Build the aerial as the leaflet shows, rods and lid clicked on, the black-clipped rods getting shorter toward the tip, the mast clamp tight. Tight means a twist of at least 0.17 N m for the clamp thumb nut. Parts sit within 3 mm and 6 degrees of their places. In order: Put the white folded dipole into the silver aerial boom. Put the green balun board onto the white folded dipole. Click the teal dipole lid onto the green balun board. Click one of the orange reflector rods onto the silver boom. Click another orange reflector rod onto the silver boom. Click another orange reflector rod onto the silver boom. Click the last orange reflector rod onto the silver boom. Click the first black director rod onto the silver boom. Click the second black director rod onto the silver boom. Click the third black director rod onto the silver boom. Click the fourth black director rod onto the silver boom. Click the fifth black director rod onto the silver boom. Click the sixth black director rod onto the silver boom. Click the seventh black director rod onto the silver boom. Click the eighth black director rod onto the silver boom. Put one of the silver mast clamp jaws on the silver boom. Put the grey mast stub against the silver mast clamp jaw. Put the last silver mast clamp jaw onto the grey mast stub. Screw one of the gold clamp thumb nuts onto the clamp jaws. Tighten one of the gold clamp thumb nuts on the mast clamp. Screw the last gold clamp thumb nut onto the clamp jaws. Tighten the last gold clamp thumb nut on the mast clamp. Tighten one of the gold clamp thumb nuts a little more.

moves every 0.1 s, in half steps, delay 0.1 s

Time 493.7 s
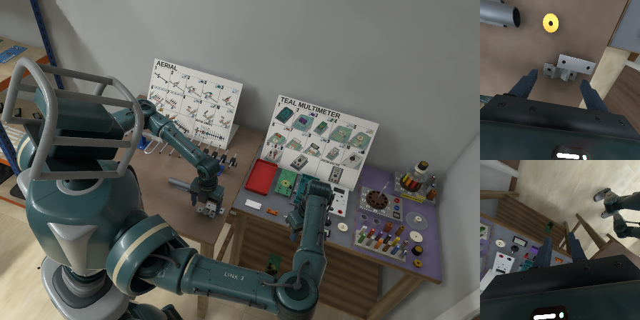C544 R577722390500600499409500458032e551665318 L501756435500600499593499463083e442685477

L500528500
L500528500502502498500
L500522500
L500514500500500500500
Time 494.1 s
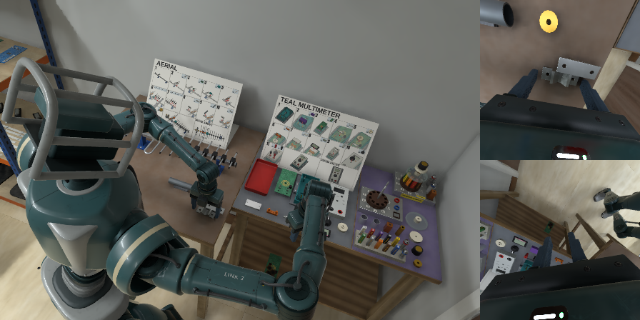C544 R577722390500600499409500458032e551665318 L501762435501600499593499463083e442688477

L500508502
L500502500
hold
L500498500500500500476
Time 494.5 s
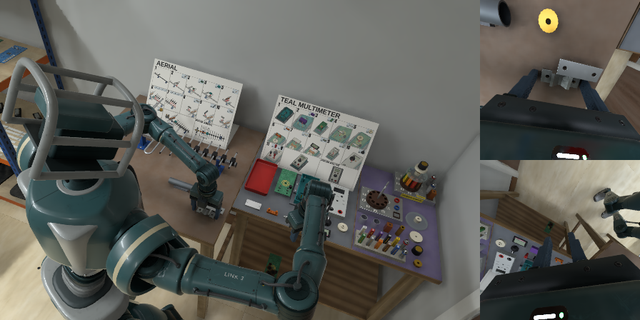C544 R577722390500600499409500458032e551665318 L501763435501600499593499463083e442690477

L500500500
hold
hold
L500500500
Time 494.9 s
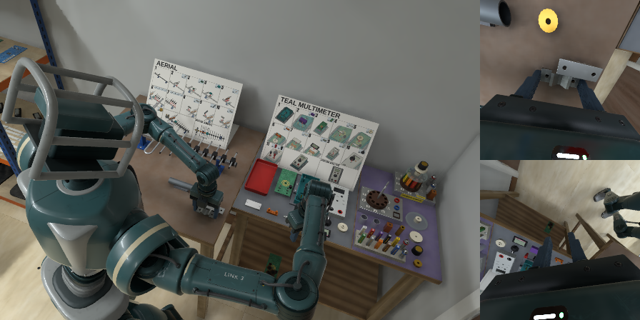C544 R577722390500600499409500458032e551665318 L501763435501600499593499463071e442690477

L500498498
L500492496
L498482498e500480504
L495472507e495478509
L480464522e474480523
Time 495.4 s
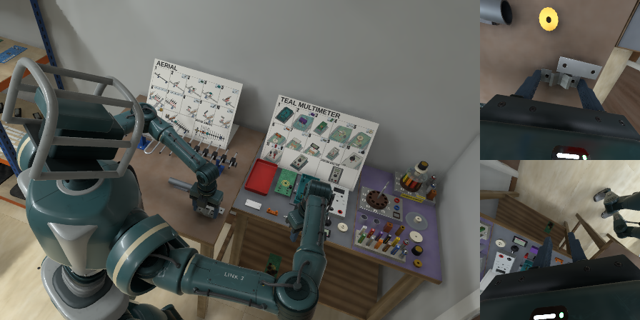C544 R577722390500600499409499458032e551665318 L501761434501600499593499463071e442688477

L464456536e457472535
L447448548e442464542
L439442555e426462546
L434438559e420460543
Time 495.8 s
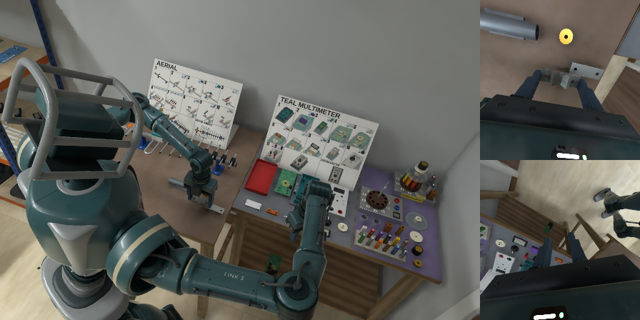C544 R577722390500600499409499458032e551665318 L494752441501600499593499463071e433682484

L434442561500498502500
L436442561
L436442559
L434444561
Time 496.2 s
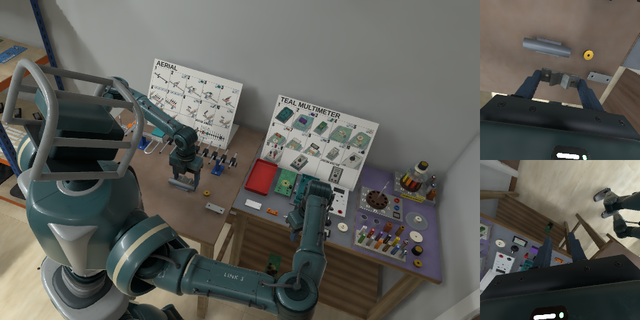C544 R577722390500600499409499458032e551666318 L480739455501600499593499464071e415674492

L432446563
L428448564e402478506
L426450562e405476498
L428452562
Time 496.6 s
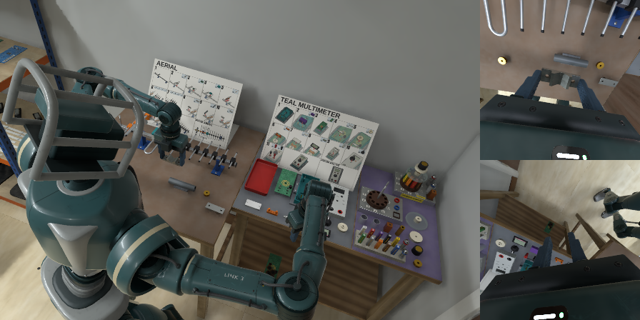C544 R577722390500600499409499458032e551665318 L465727468501600499593499464071e394669495

L428454566
L430456566
L428462564
L427466568500498500500
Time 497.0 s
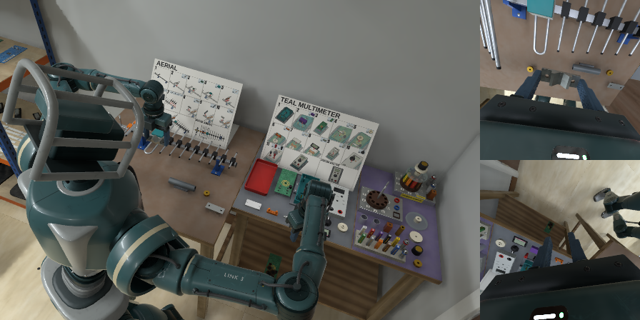C544 R577722390500600499409499458032e551666318 L449717482501600499593499464071e375667492

L423474570
L423484570e437504472
L423494570500498502500
L423504568
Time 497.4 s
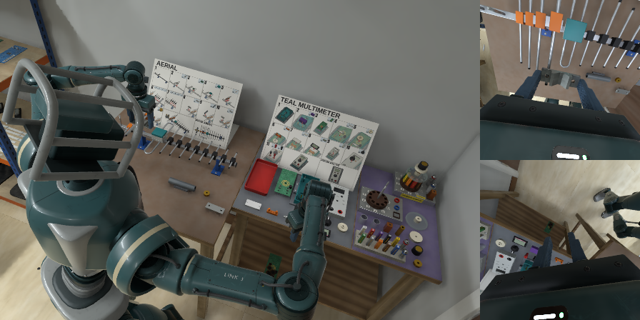C544 R577722390500600499409499458032e551666318 L433711497501600499593498464071e359669486

L421514569
L425520566
L425528566
L429538568
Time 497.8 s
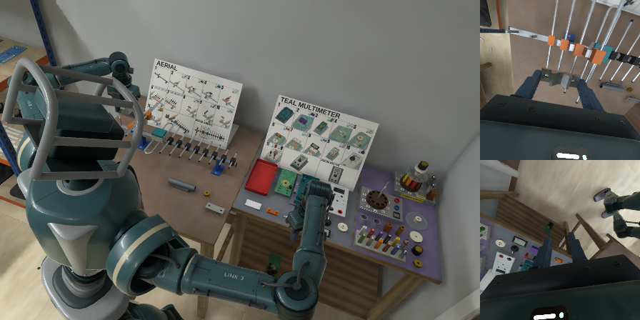C544 R576722390500600499409499458032e551665318 L416714512501600498594499465071e349672481

L433544567500498500500
L440546561
L449544550
L467538532
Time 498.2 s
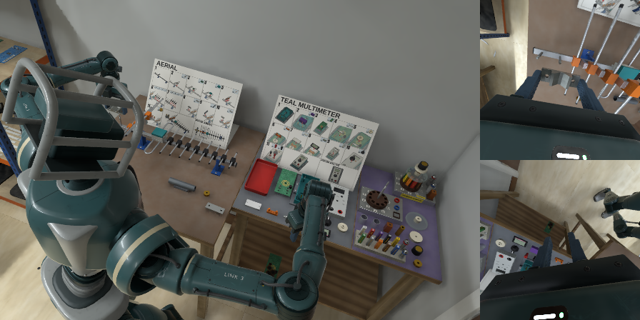C544 R576722390500600499409500458032e551665318 L401723526501600498594498466071e345675478

L486528516
L497516506
hold
hold
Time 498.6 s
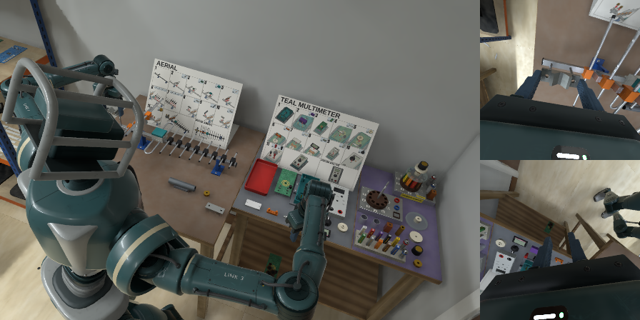C544 R577722390500600499409500458032e551665318 L396729531501600498594499466071e344676477

hold
hold
L502500498
L504500498500498500500
hold
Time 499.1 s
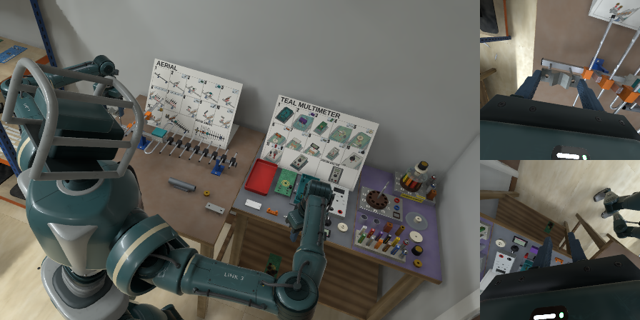C544 R577722390500600499409500458032e551665318 L397730531501600498594499466071e345676477

L502502500
L500506500
L500508502
L500510502
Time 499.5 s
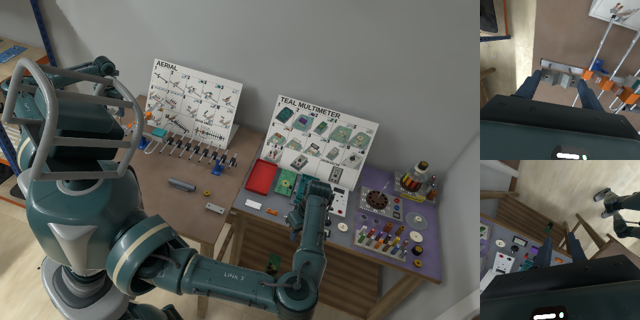C544 R577722390500600499409500458032e551665318 L397730531501600498594499467071e345676478

L500510500
L500506500
L500502500
hold
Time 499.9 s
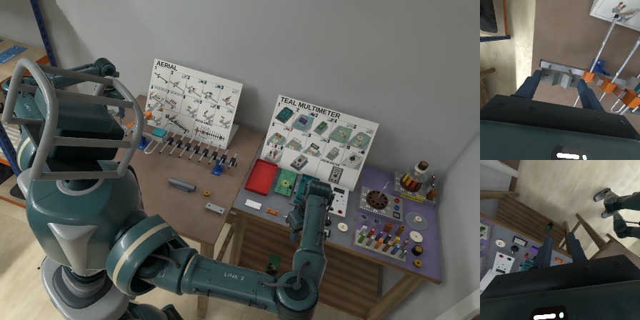C544 R577722390500600499409500458032e551665318 L397732531501600498594499467071e345676478

hold
L500510498
L500522498
L500530498
L500534498
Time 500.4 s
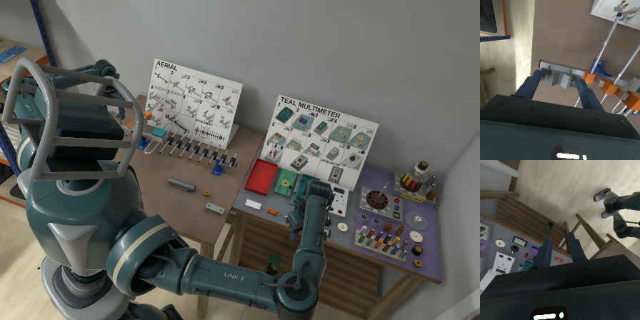C544 R577722390500600499409500458032e551665318 L397735531501600498594499467071e345676478

L498534498
L498530500
L498522500
L500516500
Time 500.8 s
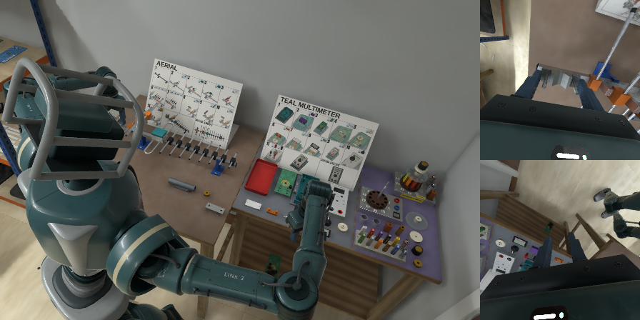C544 R577722390500600499409500458032e551665318 L397742531501600499594499467071e345677478

hold
L500502500500500502514
L500500500500500502508
hold
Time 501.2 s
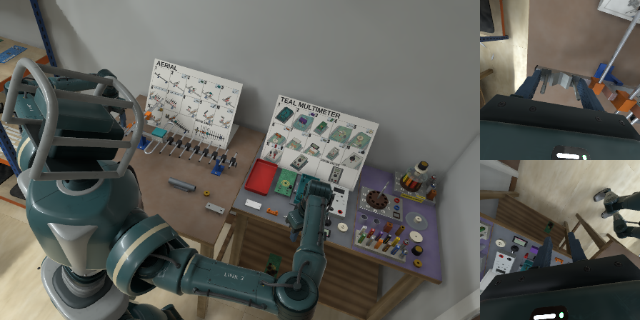C544 R577722390500600499409500458032e551665318 L397744531500600498594499467075e346677478

hold
L500498500
L500484500
L500468500500502498500
L502448500500506498500
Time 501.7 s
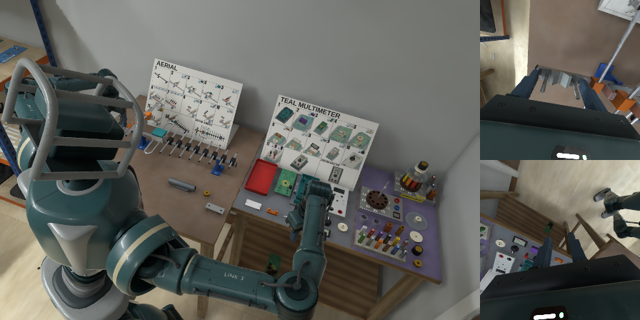C544 R577722390500600499409499458032e551665318 L397743531500600498594500467079e346677478

L508428497500510500500
L521414486500516502500
L533408470500524500496
L547418453500530500500e511484505
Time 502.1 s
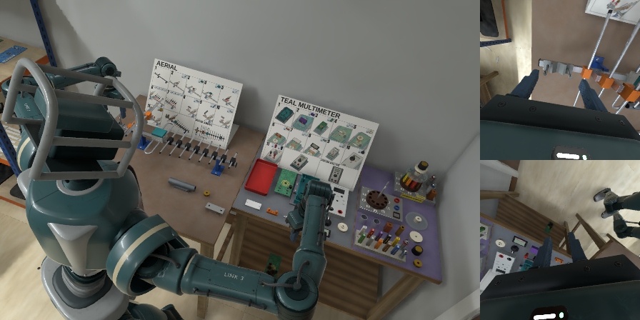C544 R576722390500600499409500458032e551665318 L399728529500600499591499460079e345676478

L560438439500534500486e515484510
L571458432500538500500e524484514
L577472430498538500488
L581484431498536500500
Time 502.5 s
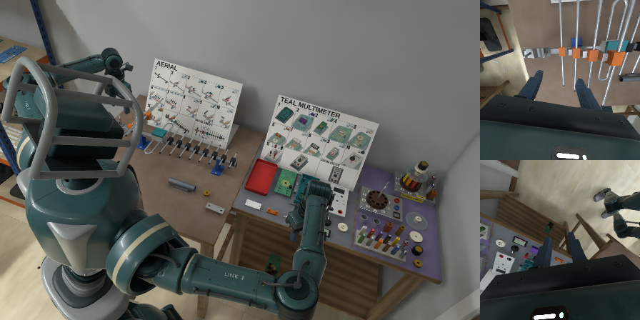C544 R576722390500600499409500458032e551665318 L411714517500600499578499438064e348672480

L583494431500536500488
L585502431500538500500
L585508433498536500492
L588516434498536500500e567482529
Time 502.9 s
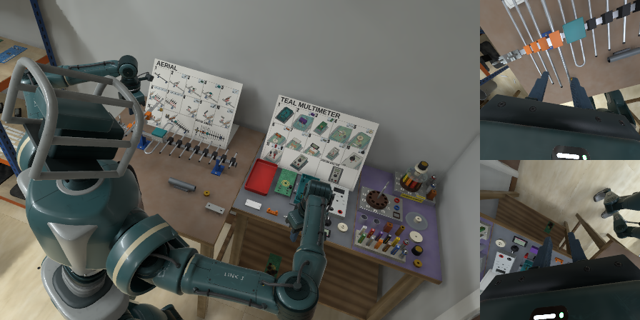C544 R577722390500600499409500458032e551665318 L429712502499600499558500418043e357670486

L588520436500538498500
L588524440500538498500
L588532442500536500500
L587542445500536500500
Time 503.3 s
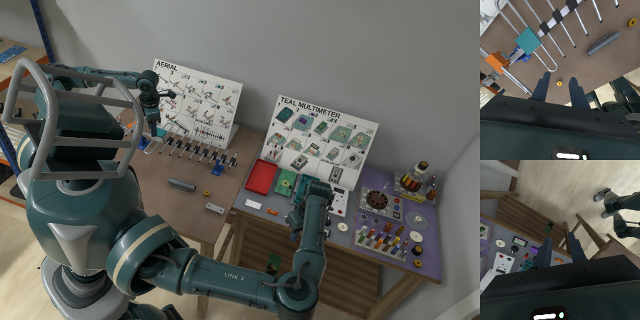C544 R576722390500600499409500458032e551665318 L448716488499600499533500405037e374667492

L583550445500538498500
L577560448500538498500e587514505
L573566450500536498500
L567574453500536498500
